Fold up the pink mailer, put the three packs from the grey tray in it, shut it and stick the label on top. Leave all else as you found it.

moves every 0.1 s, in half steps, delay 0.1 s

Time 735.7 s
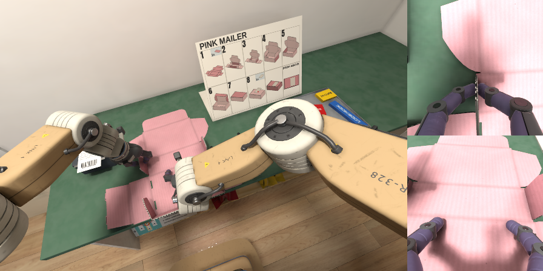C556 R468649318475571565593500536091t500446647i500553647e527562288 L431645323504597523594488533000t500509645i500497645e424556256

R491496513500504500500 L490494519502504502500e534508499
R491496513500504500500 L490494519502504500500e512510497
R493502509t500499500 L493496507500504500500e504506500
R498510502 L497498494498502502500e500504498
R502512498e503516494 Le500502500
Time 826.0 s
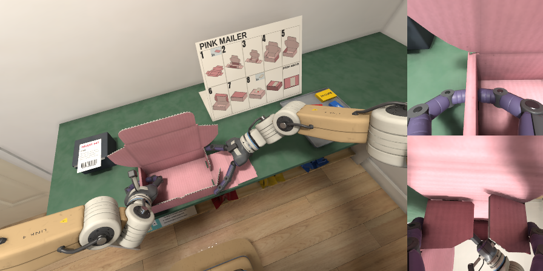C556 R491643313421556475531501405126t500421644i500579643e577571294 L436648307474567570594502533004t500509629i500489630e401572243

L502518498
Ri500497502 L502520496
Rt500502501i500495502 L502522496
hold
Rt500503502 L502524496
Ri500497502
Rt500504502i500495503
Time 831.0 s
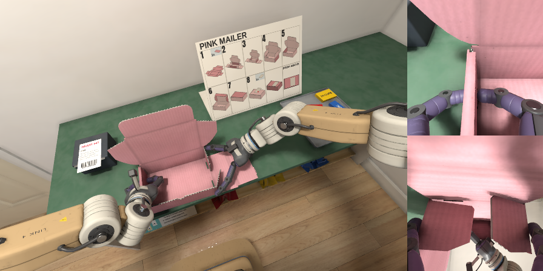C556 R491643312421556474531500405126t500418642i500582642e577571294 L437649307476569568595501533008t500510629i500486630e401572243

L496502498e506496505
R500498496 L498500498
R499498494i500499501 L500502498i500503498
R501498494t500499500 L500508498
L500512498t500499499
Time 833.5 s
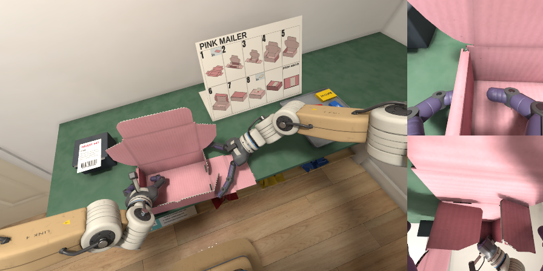C556 R491643313421556474531500405126t500406633i500593634e577571294 L437649307475565571595501532028t500523630i500478630e402571243

L498486498t500499500i500501500
L498486498
L500486498
hold
Li500501501
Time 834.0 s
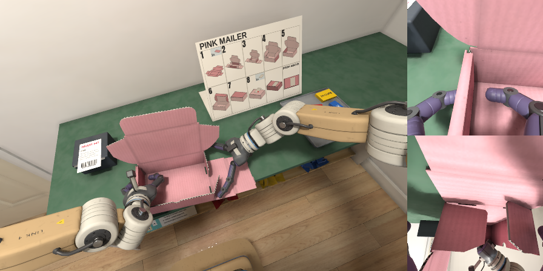C556 R491643313421556474531500405126t500406633i500593634e577571294 L436646307475565572595501532026t500522630i500479630e400571243

hold
Li500502500
hold
hold
L500502496t500512501i500488500
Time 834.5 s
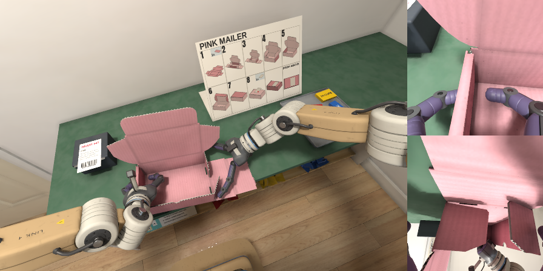C556 R491643313421556474531500405126t500406633i500593634e577571294 L436646307475565572595501532025t500521630i500480631e400571243

L500510496t500515508i500471516
L500514498t500521515
L500512500t500516514i500484512
hold
hold
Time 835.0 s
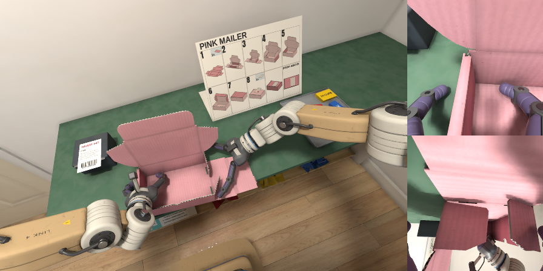C556 R491643313421556474531500405126t500406633i500593634e577571294 L436649307475565572595501532074t500543646i500453647e402571244

Lt500503500i500501500
L500500498t500504499
L500490498t500504499
L500478496t500504499
L500470496t500501500
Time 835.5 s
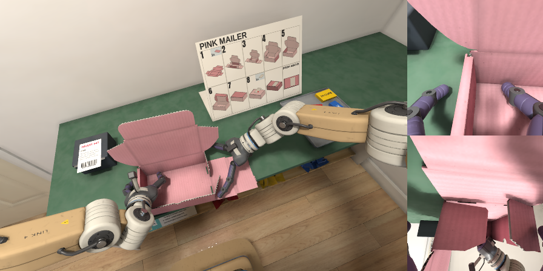C556 R491643313421556474531500405126t500406633i500593634e577571294 L436648307475565572595501532076t500547645i500454647e402571244

L500468498
L500470498t500499501
L498472498
L500482498
hold
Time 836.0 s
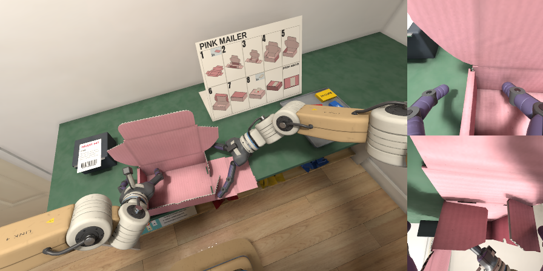C556 R491643313421556474531500405126t500406633i500593634e577571294 L436640307475565572595501532077t500547646i500454647e398571242

hold
hold
Le507484515
Le519466532
Le528458540
L500498498500500500500e533458537
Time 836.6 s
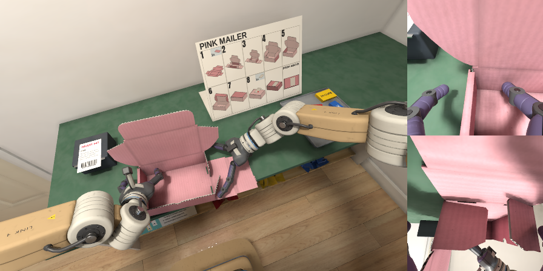C556 R491643313421556474531500405126t500406633i500593634e577571294 L437640307475565572595500532077t500547646i500454647e400567245

Le539456537
Le547454536
R508496495500504498500t500507506i500492506 L500488496e545452532
R537488487499518490500t500512509i500487509 L501456490498498500500e519462516
R562478477497536484500t500513509 L511426483494494497500e511460513
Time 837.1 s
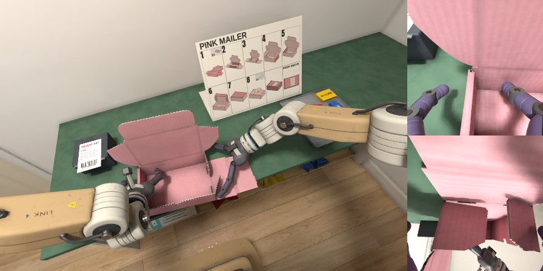C556 R491643313421556475530500405126t500408634i500592635e579571293 L436640307476564573595500531077t500547646i500454647e411555254

R565476460496552478500t500513508i500488508 L534430477477480486500e538448521
R553478445496564472500t500511505i500488505 L552446473462462477500e565432527
R531482435495570470500t500509503i500488504 L558468473451450470500e568422522
R510488435495570470500t500507501i500488502 L558490477449450466500e561436513
R503492444496560474500t500505500i500486501 L547508486461458469500e545470506
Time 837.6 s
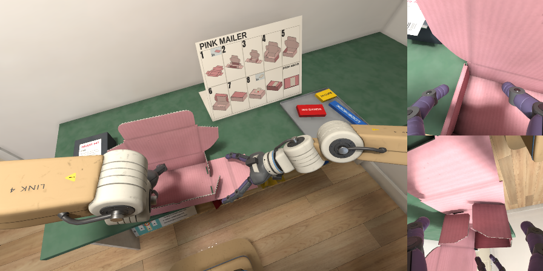C556 R506639302432573511479495402126t500427646i500573646e605570282 L446626301473583548584496554077t500547646i500454647e421539259

R502492456496544480500t500504500i500488500 L530522495476468476500
R502496458496538480500t500508500i500489500 L522530498480472480500
R501494466499532484500t500509500i500489500e418526529 L520532498482474481500
R499494484501518492500t500509500i500489500e441518517 L514544501486476483500
R497498494500506496500t500508500i500489500e471506509 L510558501489482487500
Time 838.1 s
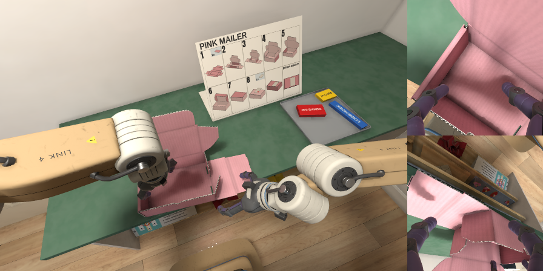C556 R508637291457584533438499422101t500438646i500555647e593576285 L455633299482597516562498579077t500547646i500454647e429540260

Rt500508500i500489500 L506558501495492492500
Rt500508500i500488500 L502552500
Rt500508500i500488500 L498540498502500500500
Rt500508500i500488500 L500526496
Rt500509500i500495500 L500510496
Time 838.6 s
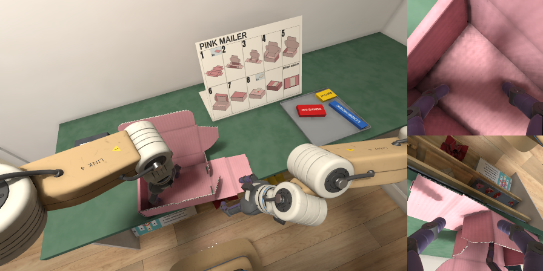C556 R508638291459585534436500423071t500450646i500538647e589577286 L456648299487599510555499584077t500547646i500454647e434551258

Rt500509500i500495500
Rt500509500i500497500 L500506496
Rt500512500i500497500
Rt500505499i500491498
Rt500514497i500477493
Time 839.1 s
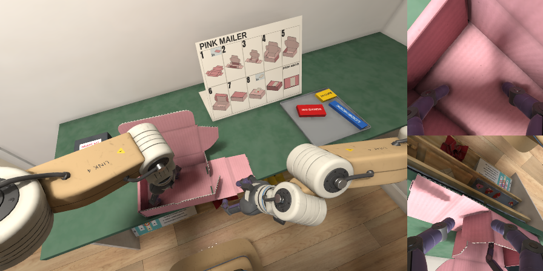C556 R508638291460585534436500423049t500464646i500530647e589577286 L456648299486599509555500584076t500547646i500454646e436552258

R484500495498504496500t500502500i500498500
R459506493491510489500t500506500i500498500e399490541 Li500499502
R446508499489504485500t500498501i500512503e387470544
R448506506491490485500e421462535
R463502509493470489500e472468523
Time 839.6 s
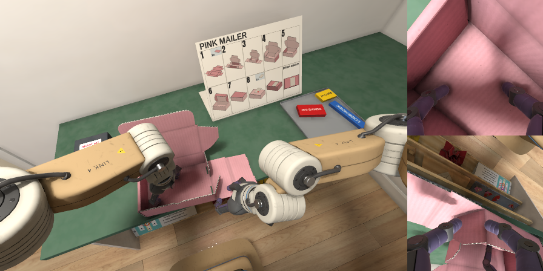C556 R501639290466589530434500425032t500473646i500522645e573574292 L456648299486599509555500584076t500547646i500454646e436551258

R477500510495452494500e513478511
R483496512498442498500e532492501
R485494511500438502500e528494500
R483496508500438502500 Li500499502
R480498506500438502500
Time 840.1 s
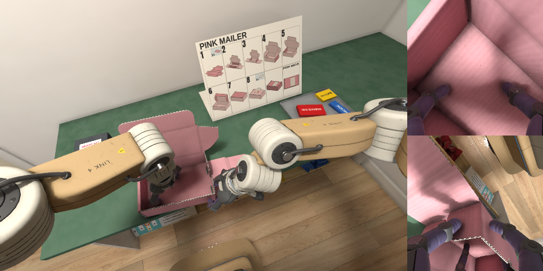C556 R494640293462592512471500404040t500472646i500528646e573569295 L456648299486599509555500584076t500547646i500454646e436551258

R478498500500440500500
R474496496500438500500t500499500
R478496496500454500500
R488496497500480502500t500499501 Li500498501
hold
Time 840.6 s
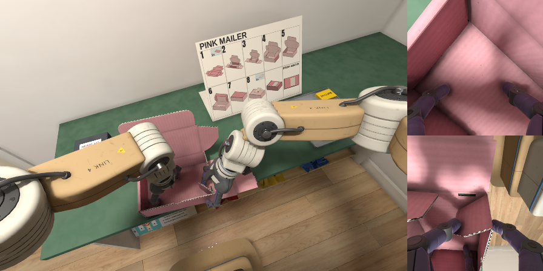C556 R488640293461592490525500403041t500471646i500528646e568565298 L456648299486599509555500584076t500547646i500454647e436551258

hold
hold
R497498488t500505500i500497501
R492498479t500506499i500496500
R492498475500502498500t500501499i500495500
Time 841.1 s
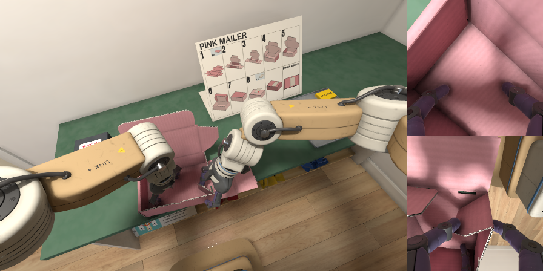C556 R488640292461591489527500404041t500471647i500528646e568565298 L456648299486599509555500584076t500547646i500454647e436551258

R492498477i500494500
R495498484502502500500i500495500
Ri500495500
R500498498500500500500i500495500
Ri500495500
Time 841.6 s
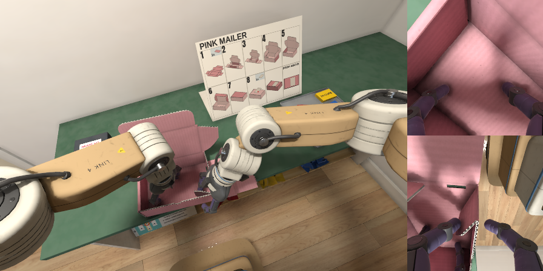C556 R486640288461591490526501403033t500471646i500520647e566566297 L456648299486599509555500584076t500547646i500454647e436551258

Ri500495500
Ri500495500
Ri500495500 Li500498500
Ri500495500
Ri500495500
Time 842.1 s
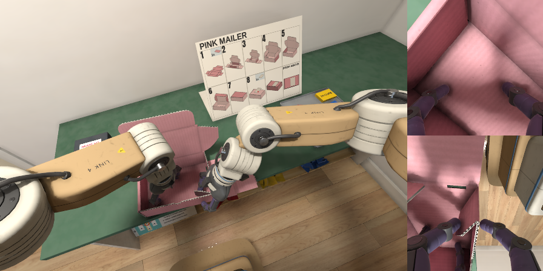C556 R487640289461591490526500403026t500471646i500514647e566566297 L456648299486599509555500584076t500547646i500454647e436551258

Ri500495500
Ri500495500 Li500498501
Ri500494500
Rt500506499i500491496
R498498496t500511497i500485492 Li500497502
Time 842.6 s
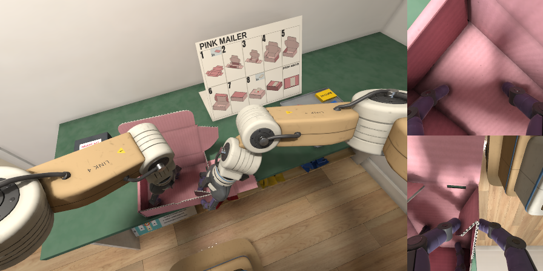C556 R487640288461591490526500403021t500471646i500508647e567566297 L456648299486599509555500584076t500547646i500454646e436552258

R498498496t500511497
Rt500508498i500486492
Rt500505499i500487493
Rt500505499
Rt500506498i500486492
Rt500508497i500485491
Rt500509497i500483490
Rt500506498i500489494
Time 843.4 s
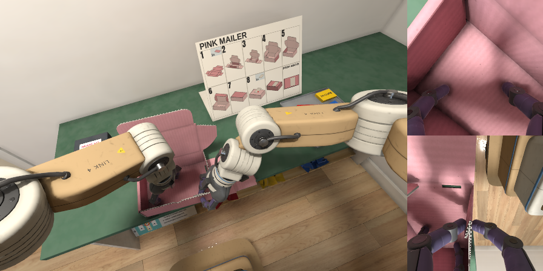C556 R486641288461591490526500403004t500481644i500501644e566567297 L456648299486599509555500584076t500547646i500454647e436551258

Rt500501500i500497499
Rt500498500i500502500
Rt500496500i500504500 Li500496501
Rt500492500i500509500
Rt500489501i500521501
Rt500488502i500518502
Rt500490502
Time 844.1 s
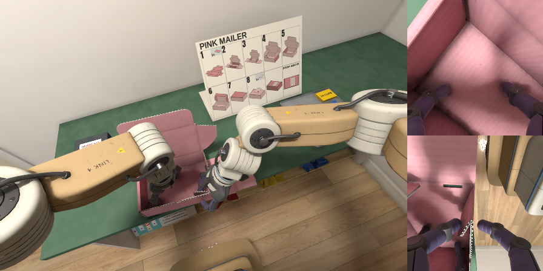C556 R486640288461591490526500403028t500470645i500515645e566566297 L456648299486599509555500584076t500547646i500454647e436551258

R500488496t500493501 Li500496501
R502460496
R512440499504494502500t500499500 Li500495501
R541444505518474504500t500501500
R571460510533452509500t500506500
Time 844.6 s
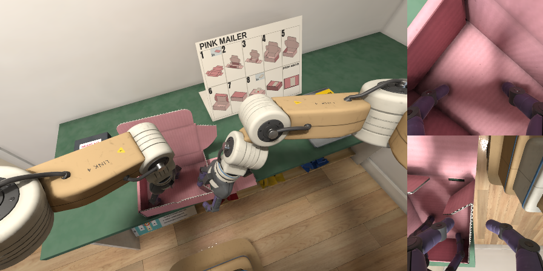C556 R489632288460591491530504405045t500462646i500523646e568563299 L456648299486599509555500584076t500547646i500454646e436551258

R591480512541440514500t500509500
R598498516545434514500t500511500
R594514518547430514500t500509500
R586524519548430516500
R582536521548430516500
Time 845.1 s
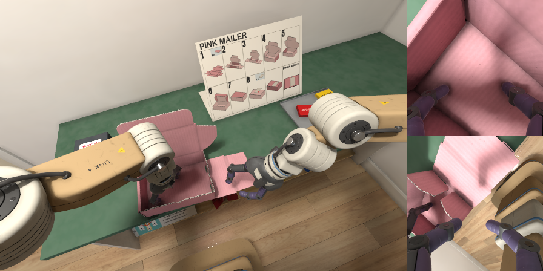C556 R516631294449586503576546454032t500475646i500523646e604558288 L456648299486599509555500584076t500547646i500454646e436551258

R580546523550428516500
R576548523550428518500
R562538519542440516500e537490465
R535520509525466508500e515492487
hold
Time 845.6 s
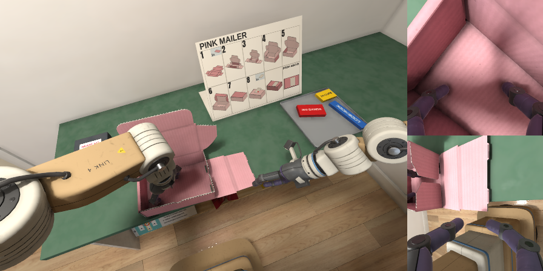C556 R533641299437578502577561517032t500475646i500523646e618557276 L456648299486599509555500584076t500547646i500454646e436551258

hold
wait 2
Rt500499500i500502501
Rt500490503i500510503
Rt500476504i500527504
Rt500461502i500541501
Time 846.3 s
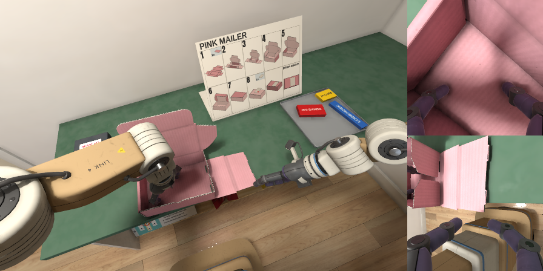C556 R533642299437578502576561520042t500470648i500529648e619556276 L456648299486599509555500584076t500547646i500454646e436551258

Rt500459497i500540498
Rt500474496i500527496
Rt500487496
Ri500505498
hold
